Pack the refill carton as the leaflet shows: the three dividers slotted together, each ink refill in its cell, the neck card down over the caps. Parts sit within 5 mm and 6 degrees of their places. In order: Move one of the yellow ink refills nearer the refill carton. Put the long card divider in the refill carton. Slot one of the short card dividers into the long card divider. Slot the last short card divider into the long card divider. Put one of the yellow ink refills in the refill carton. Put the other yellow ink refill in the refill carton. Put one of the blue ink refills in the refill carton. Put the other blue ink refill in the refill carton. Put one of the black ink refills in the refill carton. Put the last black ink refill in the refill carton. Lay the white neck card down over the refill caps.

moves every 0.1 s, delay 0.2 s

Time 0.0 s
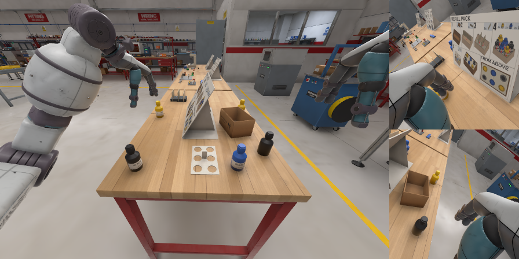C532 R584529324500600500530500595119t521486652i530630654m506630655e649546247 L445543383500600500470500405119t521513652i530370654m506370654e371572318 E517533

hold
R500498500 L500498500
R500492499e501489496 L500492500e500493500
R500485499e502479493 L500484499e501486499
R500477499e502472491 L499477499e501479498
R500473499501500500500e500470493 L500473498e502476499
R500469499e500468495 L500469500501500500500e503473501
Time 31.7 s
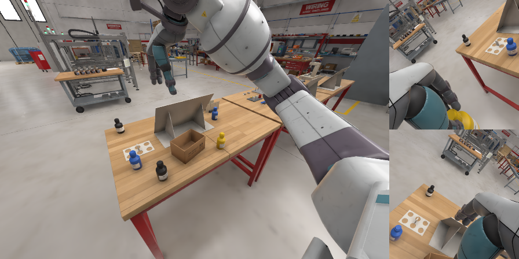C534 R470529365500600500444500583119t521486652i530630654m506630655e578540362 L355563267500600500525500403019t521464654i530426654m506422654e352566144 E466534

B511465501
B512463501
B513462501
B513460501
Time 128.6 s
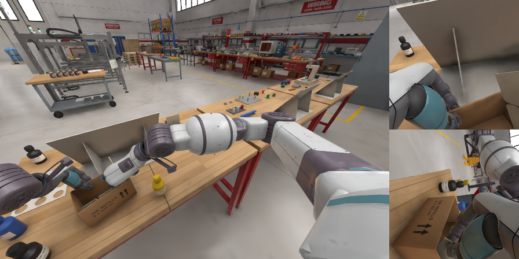C534 R424606329447574542433494426000t522549653i530567655m505567654e577570359 L390617326528594521573493432000t521451653i528433654m505433654e349583191 E466534

hold
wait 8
R499501500 L501500500501500501500
hold
R500501500 L501500499501500501500
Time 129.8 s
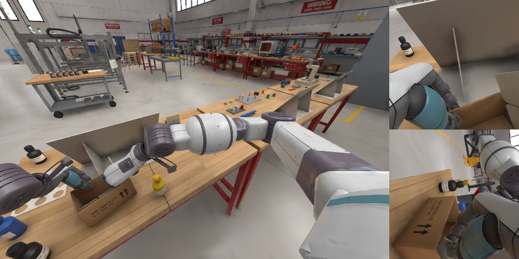C534 R424606329447574542433494426000t521548653i530566655m505567654e577570359 L390617326528594521573494432000t521451653i528433654m505433654e349583191 E466534

R501501500 L501499499
L501500499501500501500
R500502500 L501500499501500502500
L501500498501500502500
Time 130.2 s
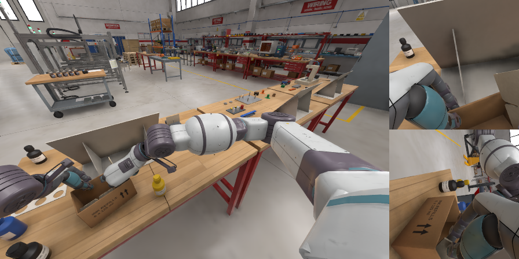C534 R424606329447574542433494426000t521548653i530566655m505567654e577571359 L391617326526594522573496432000t521451653i528433654m505433654e349583190 E466534

Ri499489495m501497499 L502500498501500501500
R500501500 L502500498501500501500
L501501499501500501500
hold
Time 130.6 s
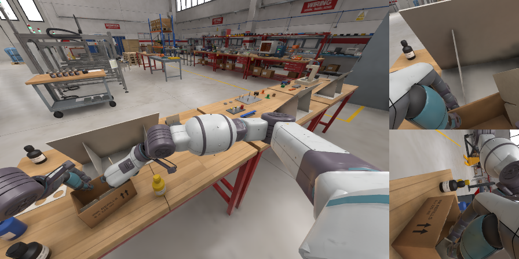C534 R424607329447574542433494426000t521548653i530566655m505568654e577571358 L391617326524594524573499432000t521451653i528433654m505433654e350584190 E466534

L500500500
R500501500
L500500500
hold
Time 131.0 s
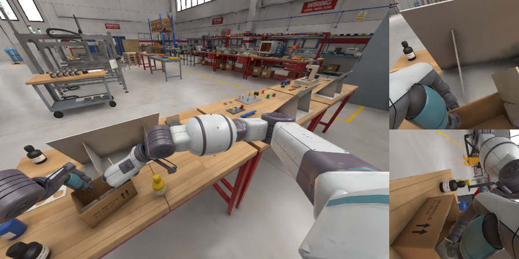C534 R424607328447574542433494426000t521549653i530566654m506568654e577571358 L392617326524594525573500432000t521451653i528433654m505433654e350584189 E466534

hold
Lt501487496i501510497m501504498
Lt499500500i500501500m500501500
Lt500501500i500499500m500499500
hold
Lt500500499i500499499m500499499
Lm500499500
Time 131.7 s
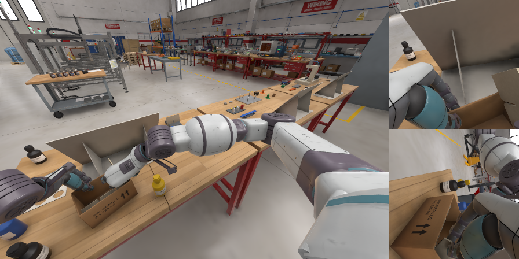C534 R425607328447574542433494426000t521549653i530566654m506568654e577571358 L391617326524594525573500432002t520454653i529431654m505432654e350584189 E466534

Lt500504500i499495500m500494500
Lt501506500i500493500
Li501495500
Lt501502501i501498501
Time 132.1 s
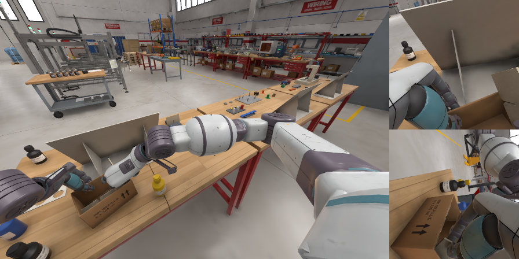C534 R425607328447574542433494426000t521549653i530566654m506568654e577571358 L392617326524594525573500432007t520456653i528428654m505428654e350584189 E466534

Li501500501m501499501
hold
hold
hold
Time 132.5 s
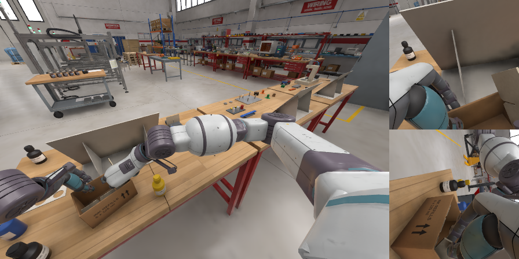C534 R425607328447574542433494426000t521549653i530566654m506568654e577571358 L392617326524594525573500432014t521459653i529424655m505425654e350584189 E466534

L499499500
L499497499
L499493499
L500490499e497493501
L500486500e497492502
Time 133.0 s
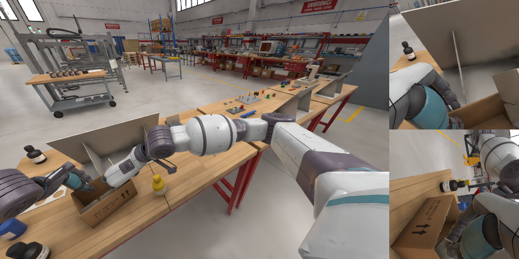C534 R425607328447574542433494426000t521549653i530566654m506568654e577571358 L391616325524594525573500432014t522459654i530425655m506425655e349583189 E466534

L500483500e497492503
L502482500e498493505
L503484499498500499500e498493506
L504486498496500498500e498492509
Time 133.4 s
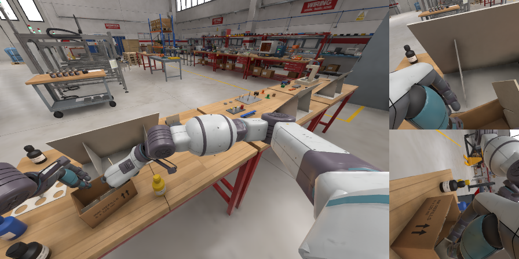C534 R425607328447574542433494426000t521549653i530566654m506568654e577571358 L391610325523594525573500432014t522459654i530425655m506425655e348581190 E466534

L505490496493500496500t500499500i500501500m500501500
L507494492490501495500
L509495490488502493500
L510498489486502493500
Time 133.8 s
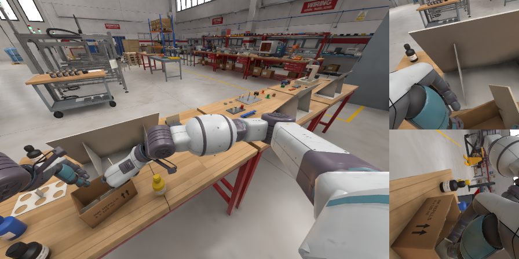C534 R425607328447574542433494426000t521549653i530566654m506568654e577571358 L394605323528595517573490432013t522459654i530425655m506425655e347577194 E466534

L510499489485501492500i500501500m500501500
L510500489485501492500
L510501490485502492500
L509504491487502494500
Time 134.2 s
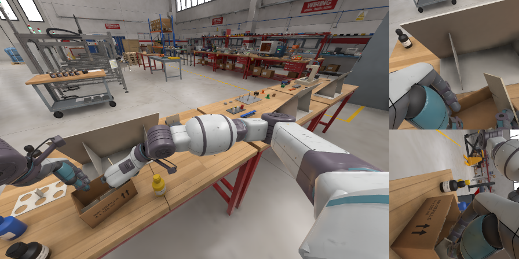C534 R425607328447574542433494426000t521549653i530566654m506568654e577571358 L398605318537593500570472434012t522458654i530426655m506426655e347576198 E466534

L507506492490501495500t500499500
L506508493493501496500
L504510495495501498500
L503512497497500499500
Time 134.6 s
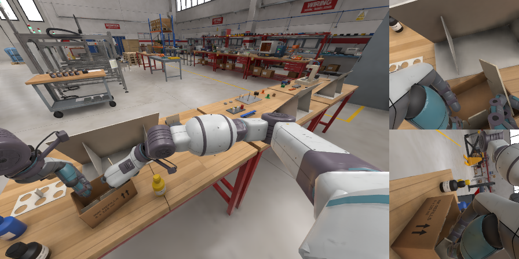C534 R425607328447574542433494426000t521549653i530566654m506568654e577571358 L402606313545588484565456439011t522458654i530427655m506426655e348576203 E466534

L501512498e500501498
L500511499
L500509500
L501507500
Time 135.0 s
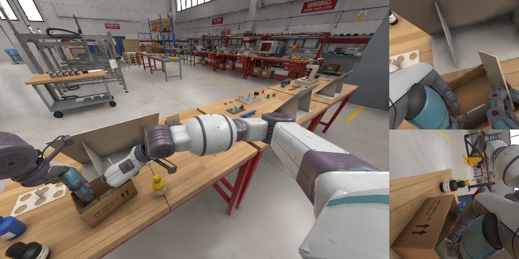C534 R425607328447574542433494426000t521549653i530566654m506568654e577571358 L403611312546587482565453440010t522457654i530427655m506426655e348576203 E466534

L500504500
hold
hold
hold
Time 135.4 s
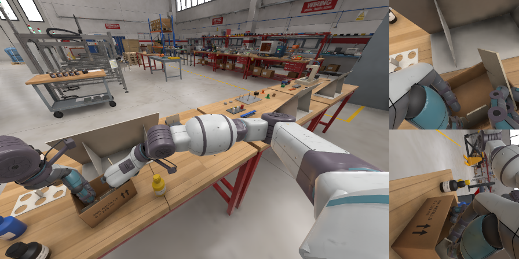C534 R425607328447574542433494426000t521549653i530566654m506568654e577571358 L403613312546587482565453440010t522457654i530427655m506427655e348577202 E466534

L500500501
R499499501
Lm499500500
R498498501
R499498501
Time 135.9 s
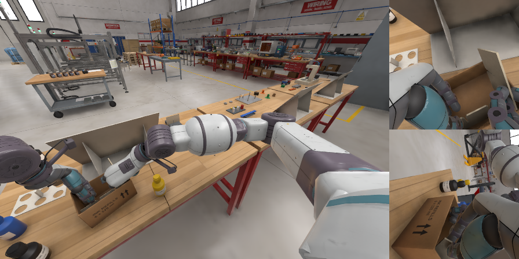C534 R424607329447574542433494426000t521549653i530566654m506568654e577571358 L403613312546587482565453440010t522457654i530427655m506427655e348577202 E466534

Lm501500500
Lm501500500
R500500500
hold
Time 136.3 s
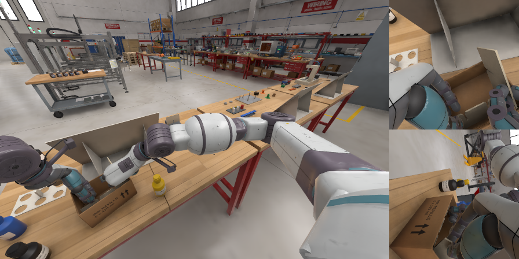C534 R424606329447574542433494426000t521549653i530566654m506568654e577570359 L403613312546587482565453440010t522457654i530427655m506427655e349577202 E466534

hold
L500501500
L499502500
L498504500
L497506500500499500500
L498507500
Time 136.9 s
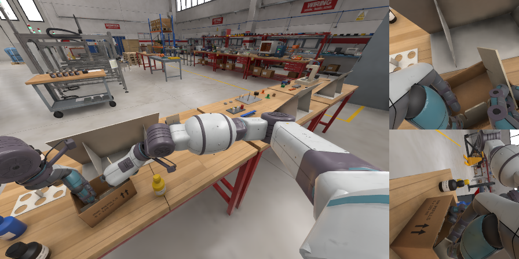C534 R424606329447574542433494426000t521549653i530566654m506568654e577570359 L403613312546587482565453440010t522457654i530427655m506427655e349577202 E466534

L499507499501499501500
L501506499
L502505498
L503505498
